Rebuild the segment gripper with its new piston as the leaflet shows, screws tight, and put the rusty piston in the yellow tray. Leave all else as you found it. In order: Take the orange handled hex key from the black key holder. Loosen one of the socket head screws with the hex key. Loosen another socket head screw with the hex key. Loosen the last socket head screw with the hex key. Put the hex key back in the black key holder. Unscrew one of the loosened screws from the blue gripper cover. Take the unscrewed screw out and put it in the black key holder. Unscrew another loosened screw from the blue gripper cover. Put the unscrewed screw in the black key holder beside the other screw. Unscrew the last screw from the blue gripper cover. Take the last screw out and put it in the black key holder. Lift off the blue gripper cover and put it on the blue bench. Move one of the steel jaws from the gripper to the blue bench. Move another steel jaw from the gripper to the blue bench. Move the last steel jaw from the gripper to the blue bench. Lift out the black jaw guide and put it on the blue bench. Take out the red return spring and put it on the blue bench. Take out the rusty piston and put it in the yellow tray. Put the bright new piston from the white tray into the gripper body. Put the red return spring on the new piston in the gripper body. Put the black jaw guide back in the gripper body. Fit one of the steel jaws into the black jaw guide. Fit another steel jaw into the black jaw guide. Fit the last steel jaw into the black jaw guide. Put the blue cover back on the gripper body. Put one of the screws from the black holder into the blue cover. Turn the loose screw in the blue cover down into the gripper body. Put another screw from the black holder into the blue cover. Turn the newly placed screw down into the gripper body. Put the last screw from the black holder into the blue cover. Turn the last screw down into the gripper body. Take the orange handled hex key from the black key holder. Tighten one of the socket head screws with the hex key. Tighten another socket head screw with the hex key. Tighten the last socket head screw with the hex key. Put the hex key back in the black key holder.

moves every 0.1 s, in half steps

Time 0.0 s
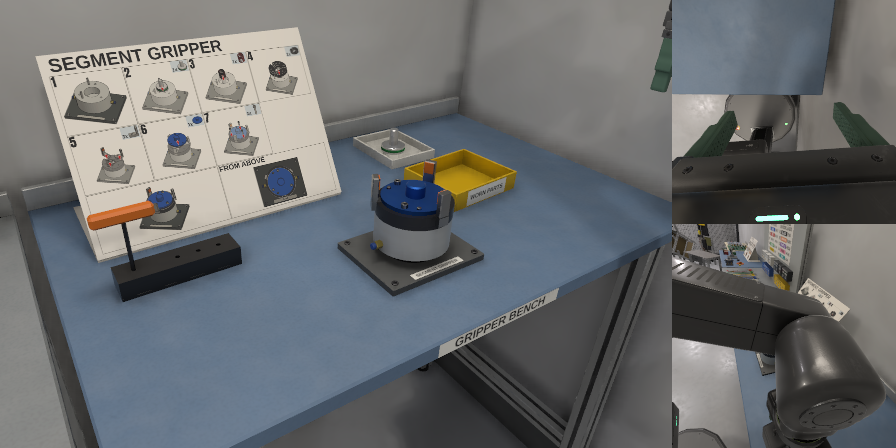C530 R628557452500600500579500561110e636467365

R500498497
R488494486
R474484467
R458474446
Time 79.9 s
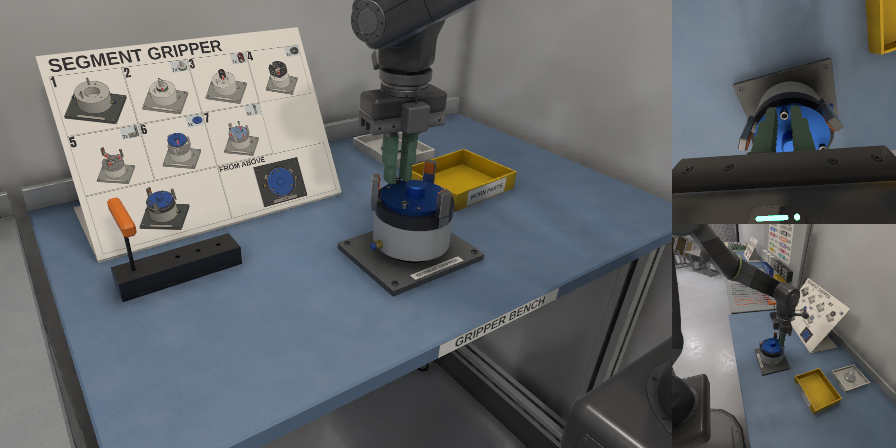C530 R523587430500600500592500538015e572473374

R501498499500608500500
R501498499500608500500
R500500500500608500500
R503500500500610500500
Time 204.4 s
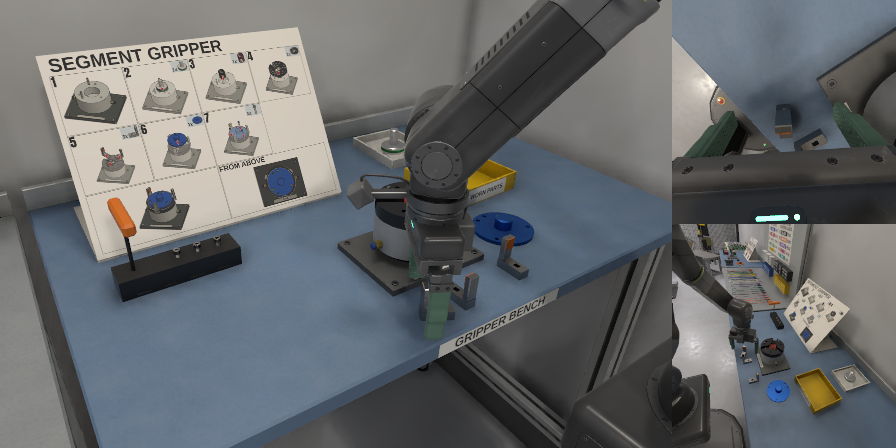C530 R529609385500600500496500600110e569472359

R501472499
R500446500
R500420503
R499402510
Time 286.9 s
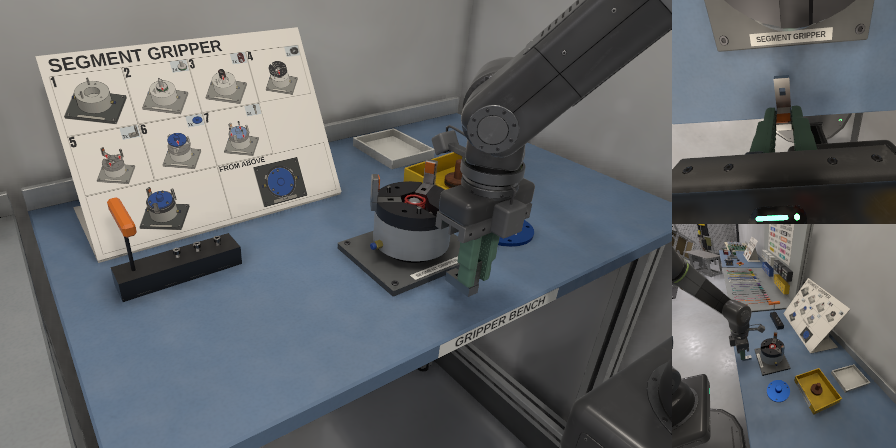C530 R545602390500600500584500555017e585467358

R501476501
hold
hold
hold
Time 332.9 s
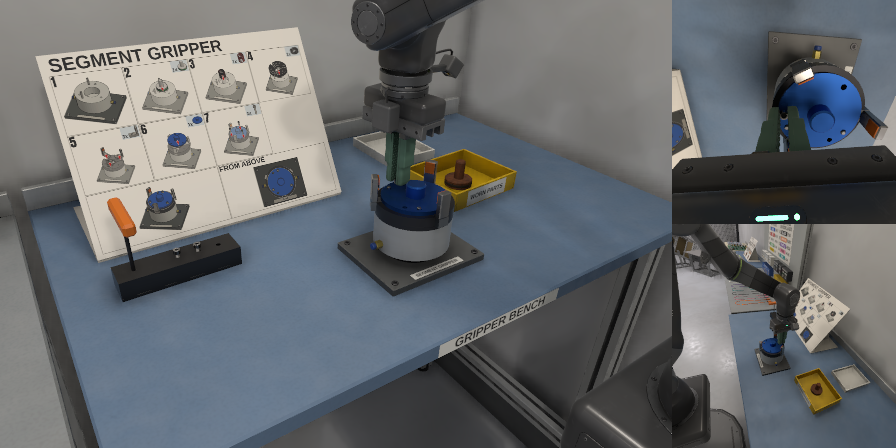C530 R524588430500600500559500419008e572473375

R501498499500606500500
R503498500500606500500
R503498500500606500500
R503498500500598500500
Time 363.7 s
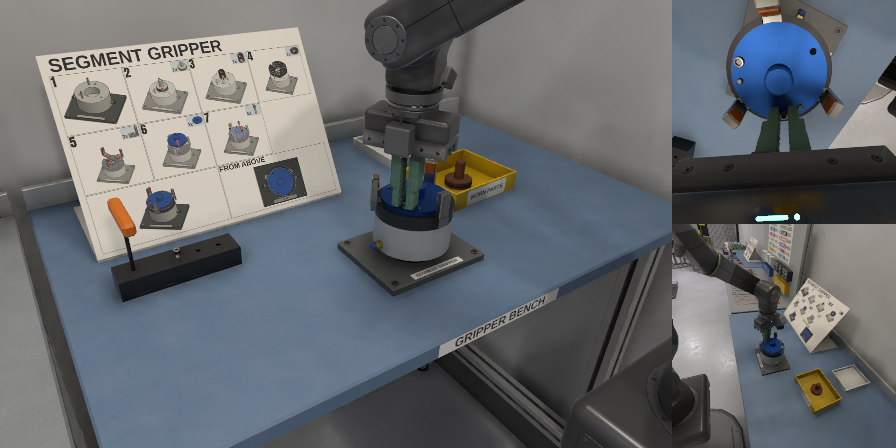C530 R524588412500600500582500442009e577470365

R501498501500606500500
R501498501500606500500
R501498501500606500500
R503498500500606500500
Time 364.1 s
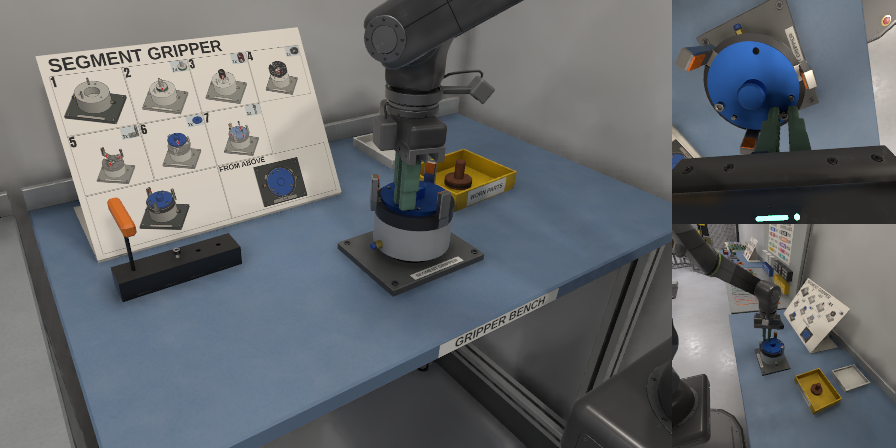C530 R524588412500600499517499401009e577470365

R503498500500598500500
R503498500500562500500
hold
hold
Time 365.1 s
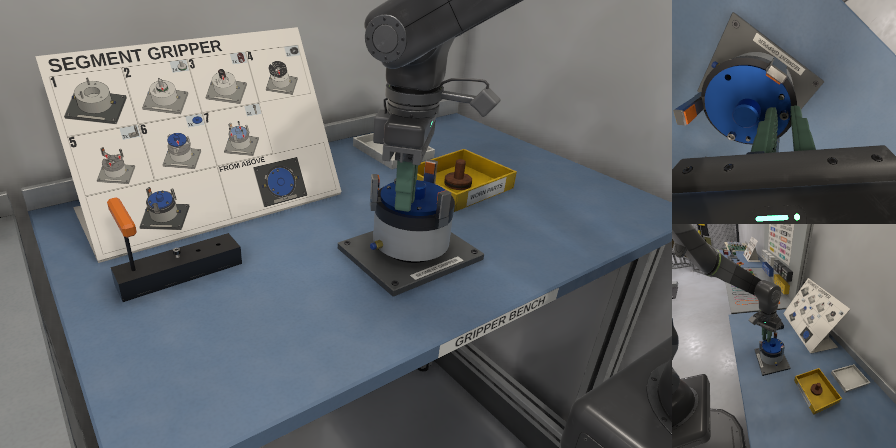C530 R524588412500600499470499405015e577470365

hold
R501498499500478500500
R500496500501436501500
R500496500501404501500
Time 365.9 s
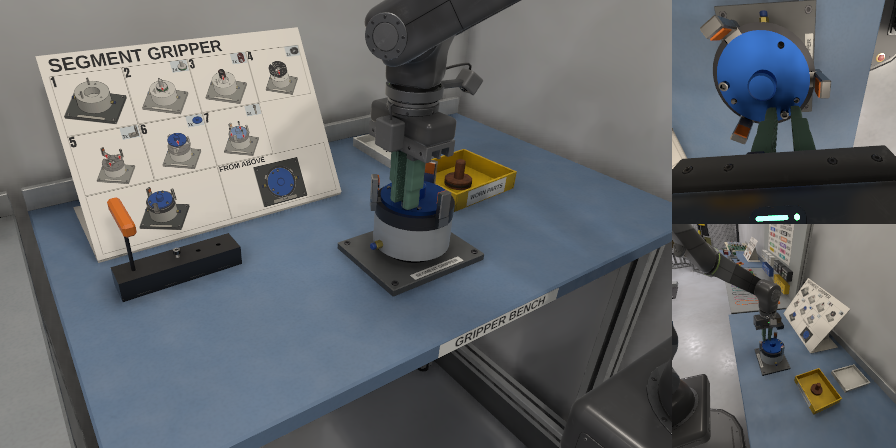C530 R524587412500600500564500424015e578469365

R501500499500394500500
R501500499500394500500
R501500499500394500500
R503498500500394500500
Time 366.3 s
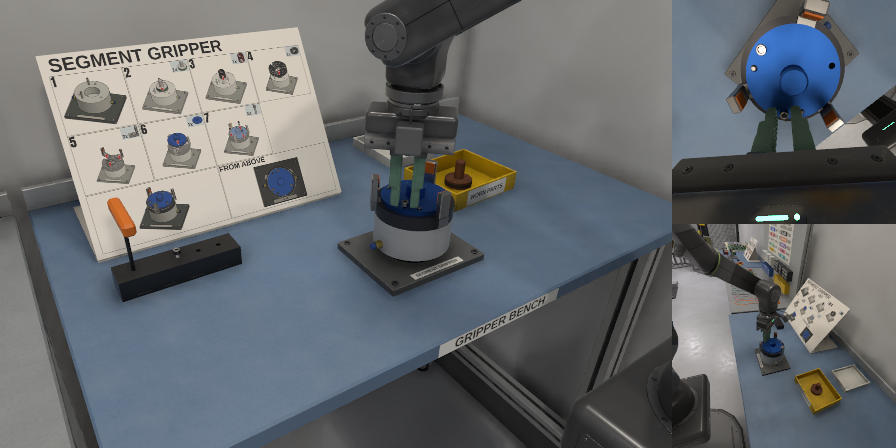C530 R524588412500600500600500492015e577470365

R503498500500394500500
R503498500500396500500
R503498500500396500500
R501498499500394500500
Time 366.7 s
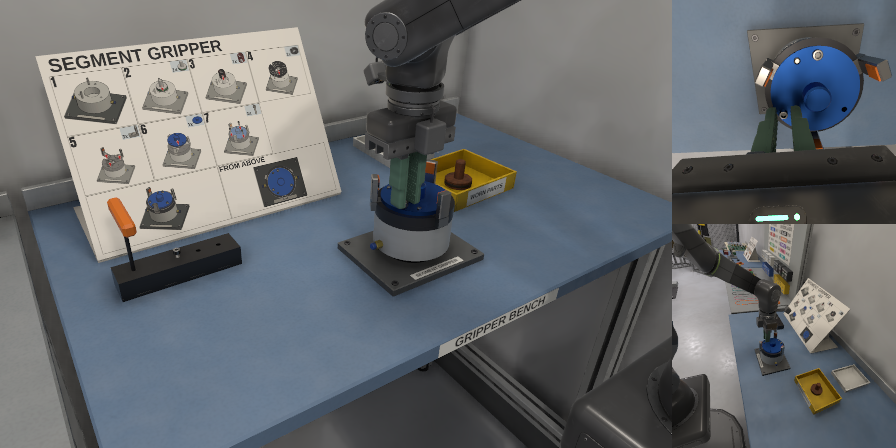C530 R524587412500600500576500565015e578469365

R501500499500394500500
R500500500500394500500
R501498501500394500500
R501498501501394501500
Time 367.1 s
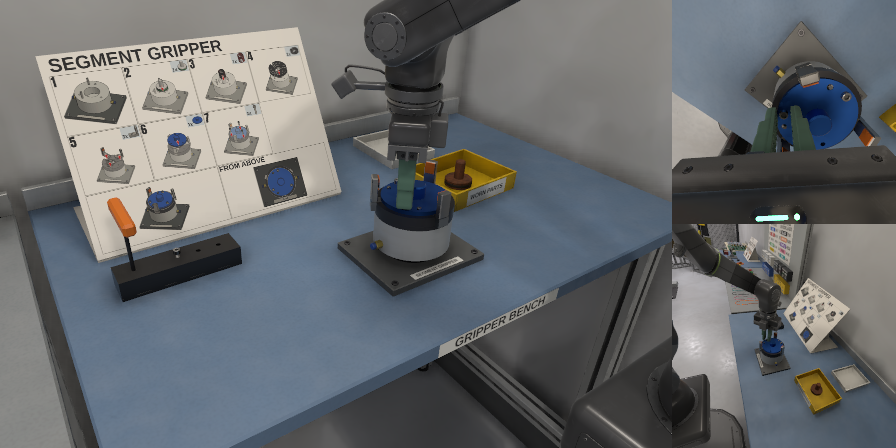C530 R524587412500600500508500600015e577470365

R501500499501394501500
R501500499500394500500
R501498499500394500500
R501498501500394500500
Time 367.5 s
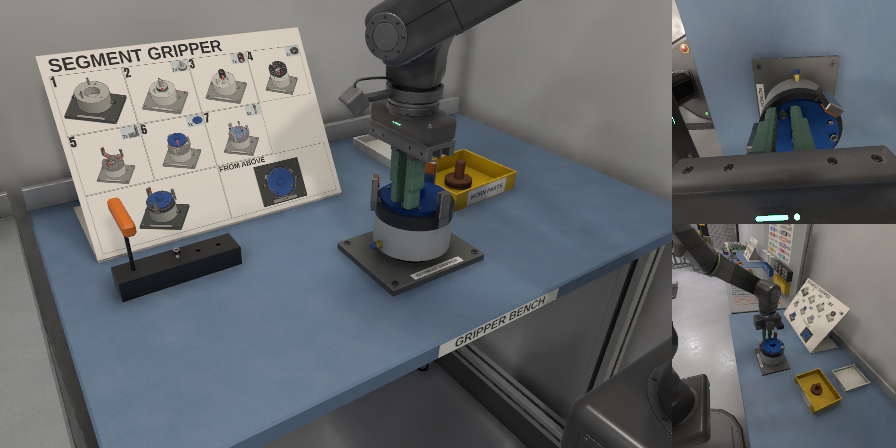C530 R524587412500600500435500576015e578469365

R503500500500394500500
R501500499500394500500
R501500499500394500500
R501500499500394500500
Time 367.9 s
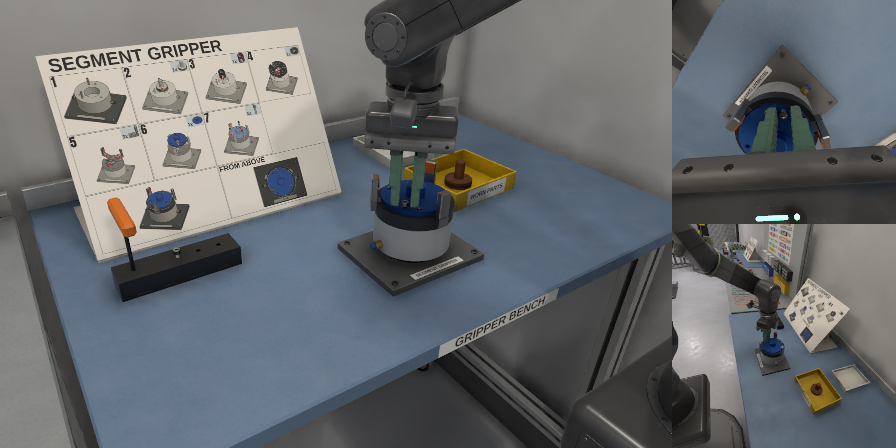C530 R524587412500600500400500507015e577470365

R503502500500394500500
R501502499500394500500
R500500500501394501500
R500500500501418501500
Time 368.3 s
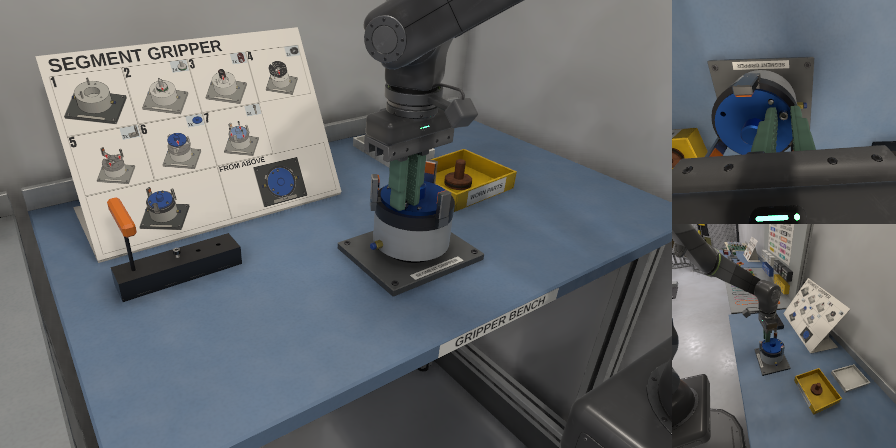C530 R524588412500600500419500442015e577470365

R503500500500460500500
hold
hold
hold
R500498500499500501485
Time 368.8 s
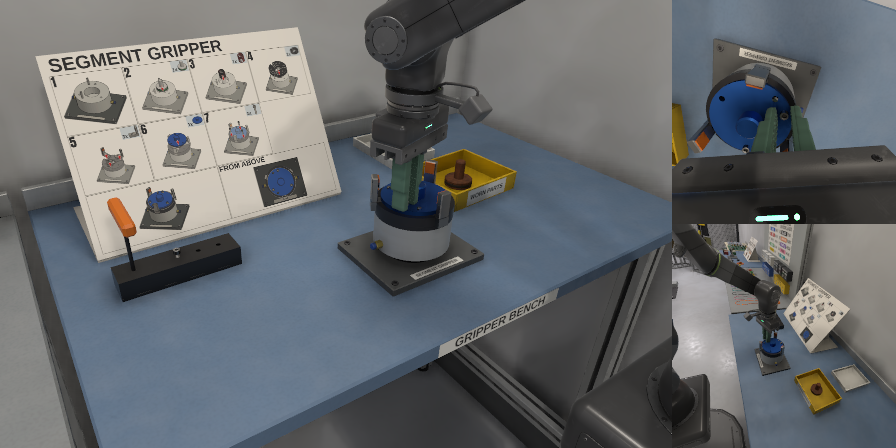C530 R524588412500600500438500422015e577470365

hold
hold
hold
hold
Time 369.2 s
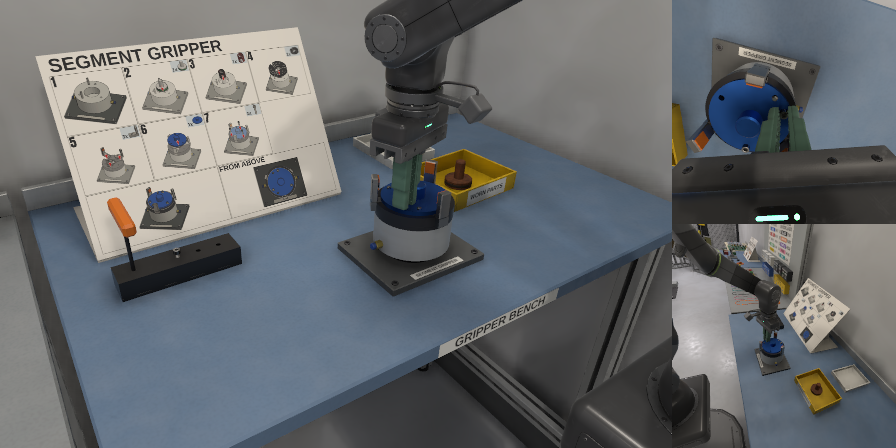C530 R524588412500600499438499422009e577470365

hold
R501498499500524500500
R501498499500566500500
R501498499500596500500
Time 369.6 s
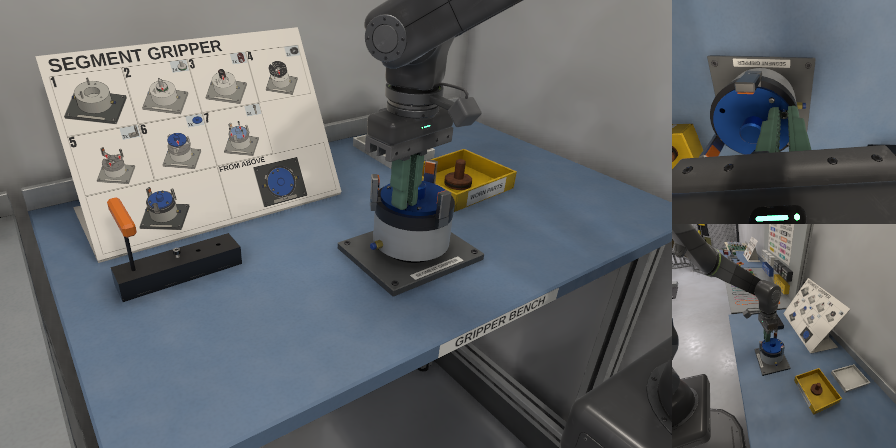C530 R524588412500600500416499445009e577470365

R501498499500604500500
R501498499500606500500
R500498497500606500500
R500498497500606500500
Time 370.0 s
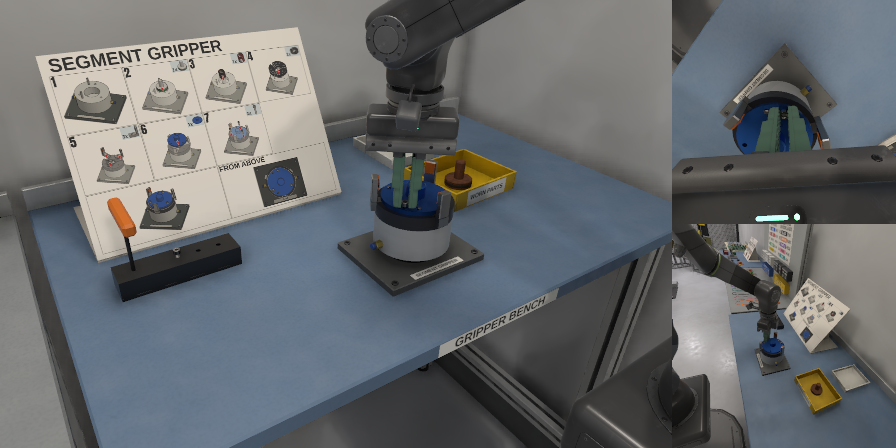C530 R524588412500600500402500521009e577470365

R500496497500606500500
R499496499499606501500
R499496499499606501500
R499496499500606500500
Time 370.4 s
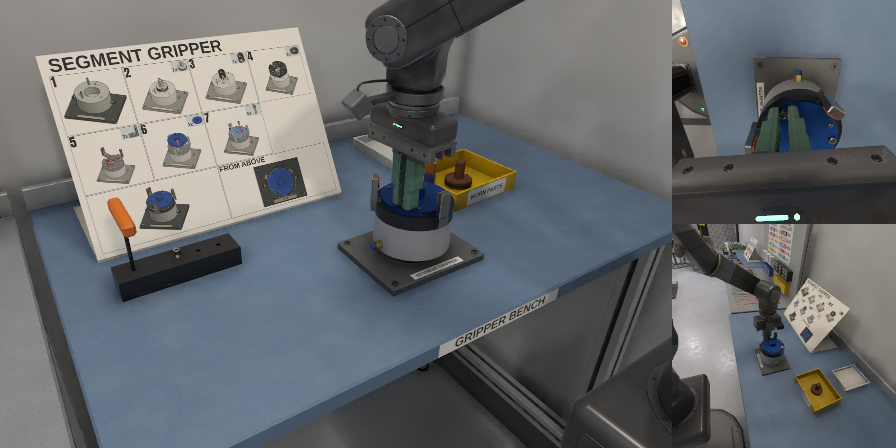C530 R524588412500600500446500584009e577470365

R499496499500606500500
R497496500501606501500
R499498501500606503500
R499498501500606503500
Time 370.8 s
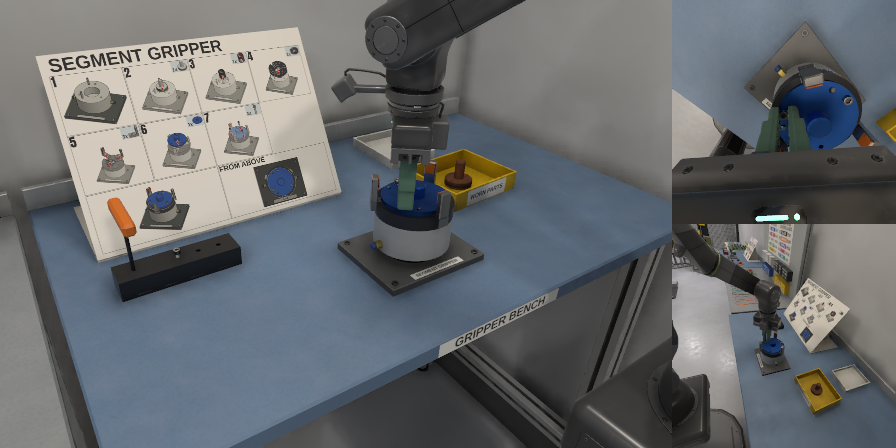C530 R524588412500600500512500599009e577470365

R499498501499606501500
R499498501500604500500
R499498501500606500500
R499498501501606501500
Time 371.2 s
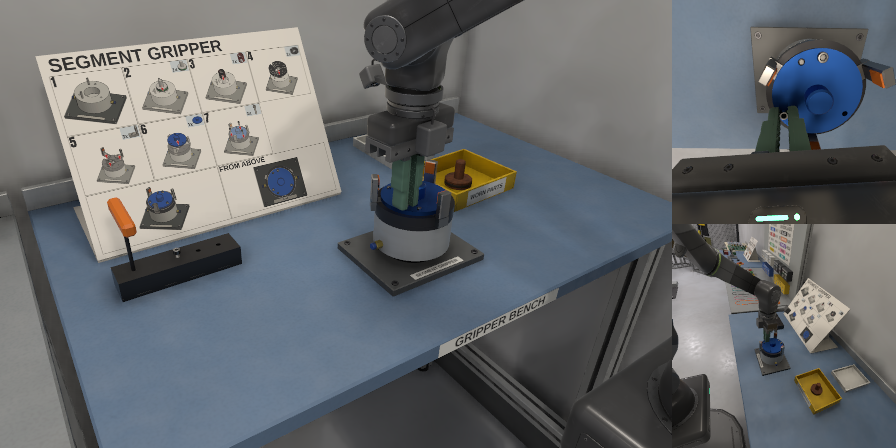C530 R524588412501600500578500562009e577470365

R500498500501606501500
R500498500501606501500
R500498500500606500500
R500498500500606500500
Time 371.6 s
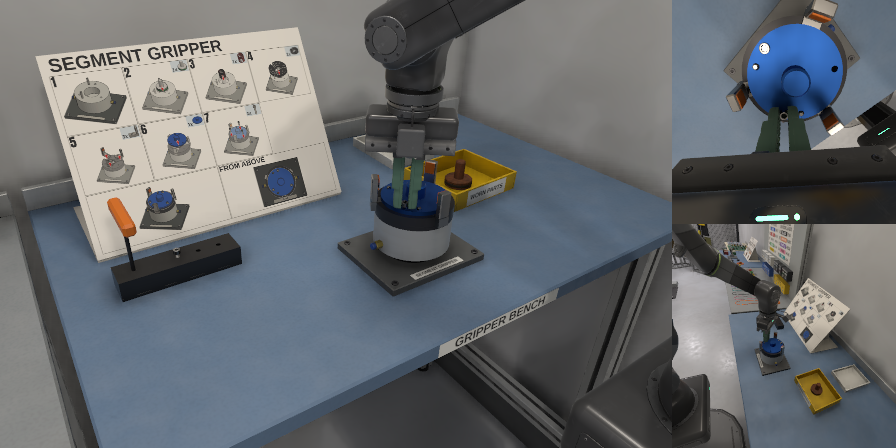C530 R524588412501600500598499478008e577470365

R500496500500606500500
R500496500501606501500
R500496500501606501500
R500496500501606501500
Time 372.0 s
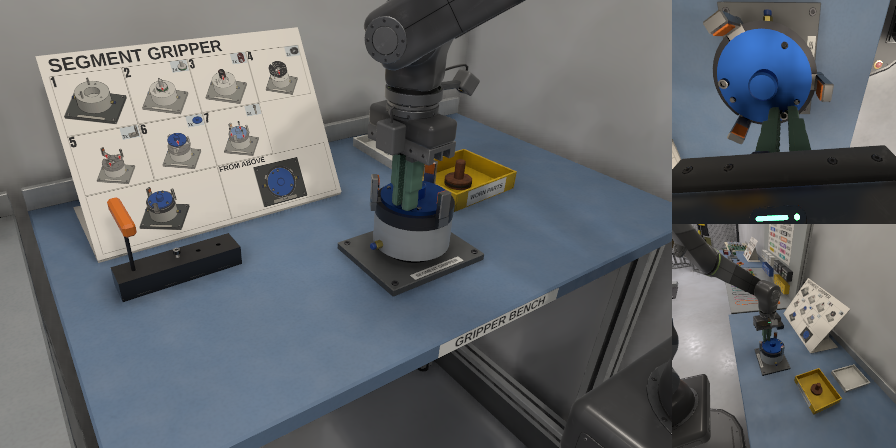C530 R524588412500600500553500415008e577470365

R500496500500606500500
R500496500500606500500
R501496499501606501500
R501496499501582501500
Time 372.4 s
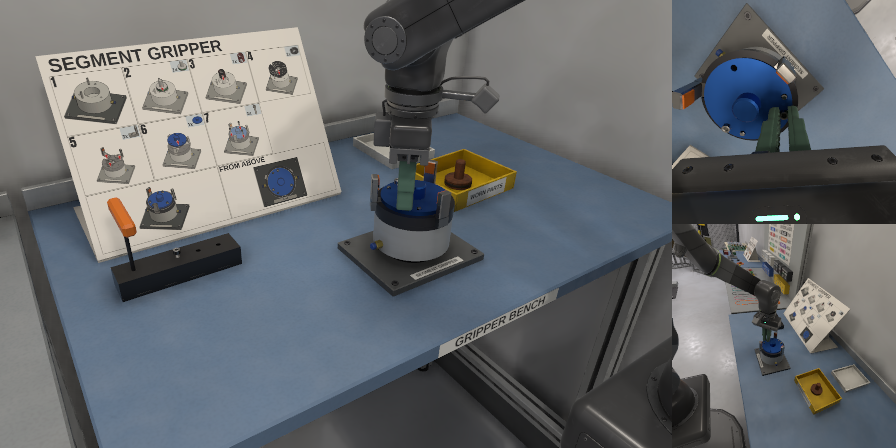C530 R524588412500600500487500401008e577470365

R501496499499540501500
hold
R501496499500500500500
hold
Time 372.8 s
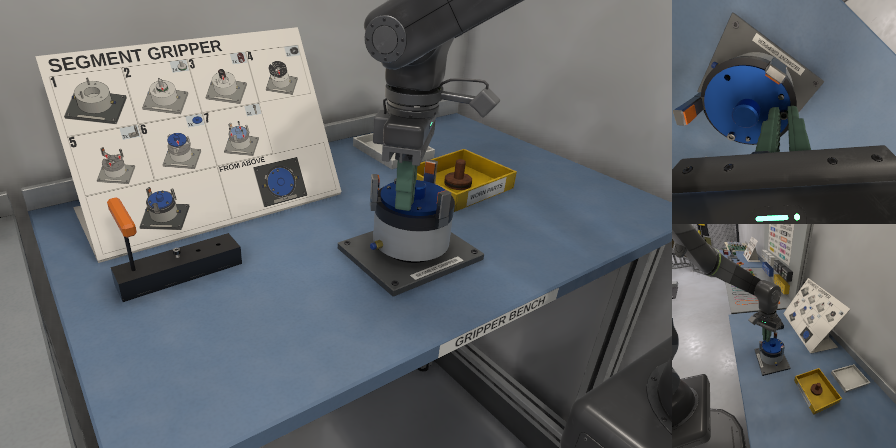C530 R524588412500600500470500405008e577470365

hold
R501496499500500500515
R501496499500500500507
hold
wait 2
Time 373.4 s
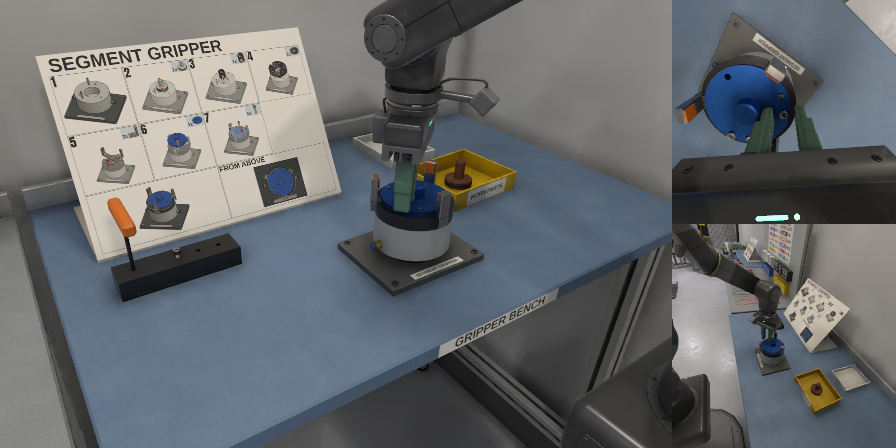C530 R524588412500600500470500405016e577470365

hold
hold
hold
R503498500500476500500
R501496499500434500500
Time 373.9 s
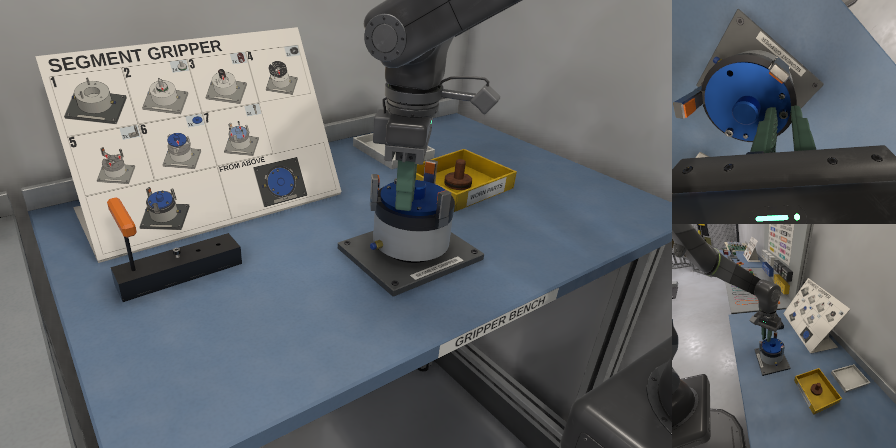C530 R524588412500600500483500401015e577470365

R501496499501406501500
R503498500501396501500
R503498500500394500500
R501498501500394500500
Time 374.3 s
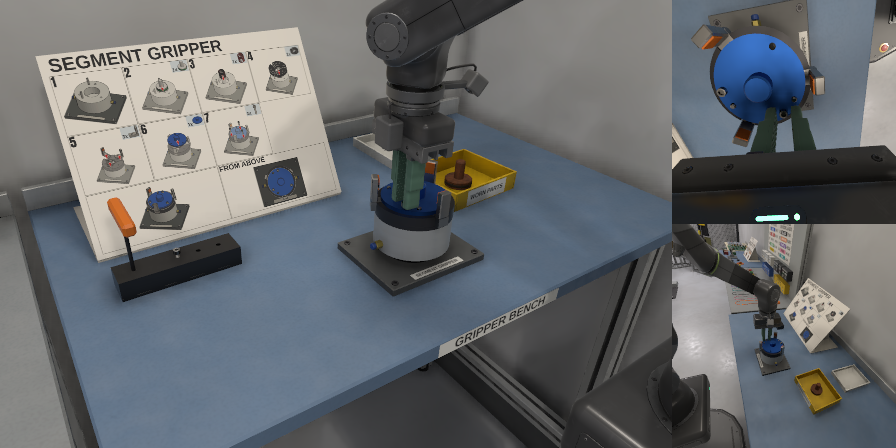C530 R524587412500600500556500417015e578469365

R501500501500394500500
R503500500500394500500
R503500500500394500500
R500498500500394500500
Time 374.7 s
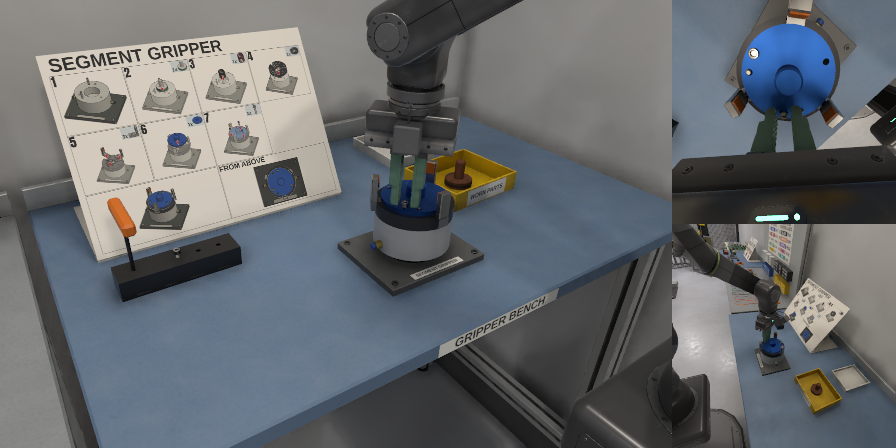C530 R524587412500600500598500482015e578469365

R500500500500394500500
R500500500500394500500
R501500499500394500500
R501498499500394500500
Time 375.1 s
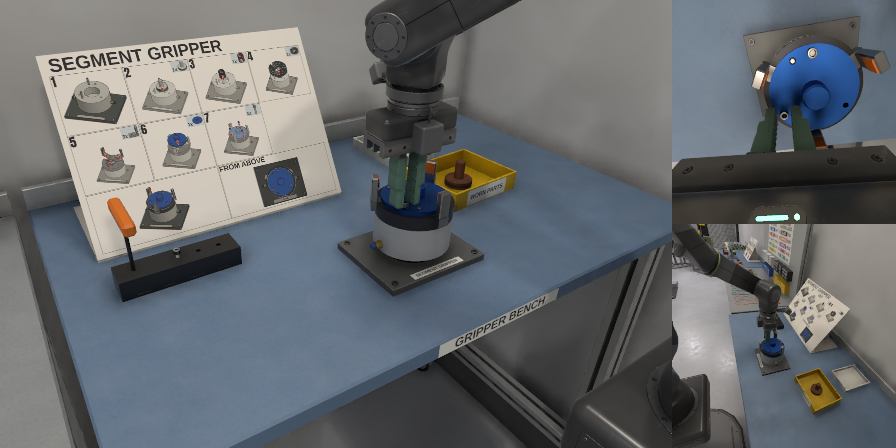C530 R524588412500600500582500557015e578469365

R503498500500394500500
R503498500500394500500
R501498499500394500500
R501498499500394500500
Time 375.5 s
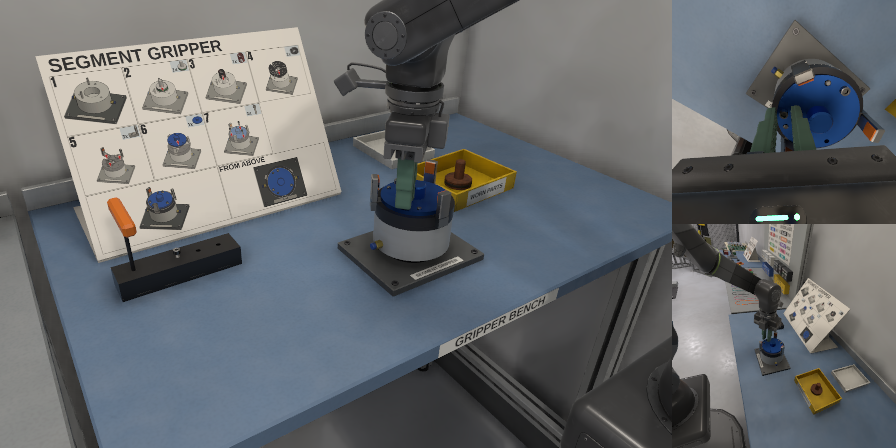C530 R524587412500600500517501599015e578469365

R500498500501394501500
R501500501501394501500
R503500500501394499500
R501500499501396499500
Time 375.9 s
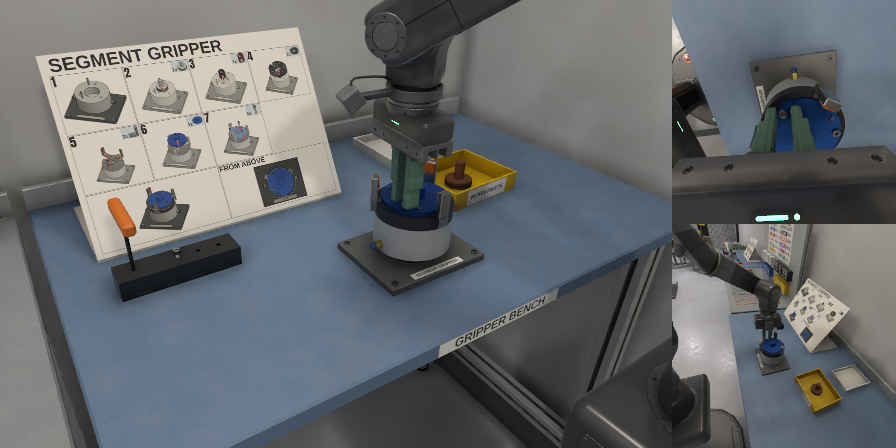C530 R524587412500600500442500582015e577470365

R500500497500396500500
R501500499500394500500
R503498500500394500500
R503498500500394500500
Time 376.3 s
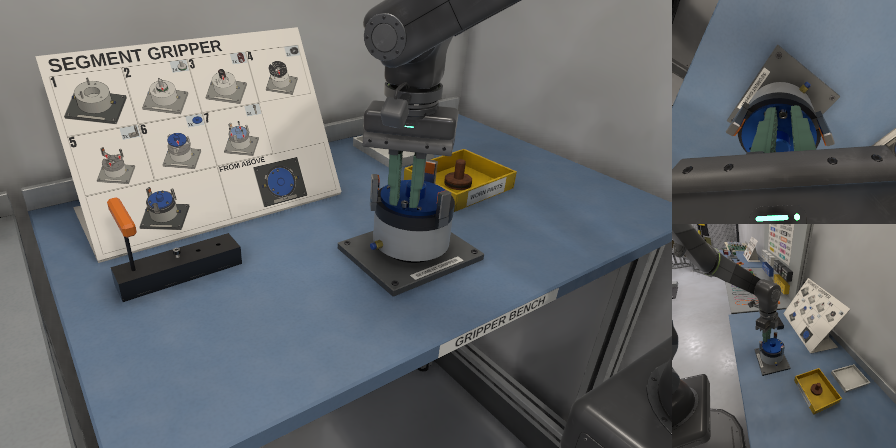C530 R524587412500600500401500517015e577470365

R503500500499394501500
R501502499499394501500
R500502500501394501500
R500500500501394501500
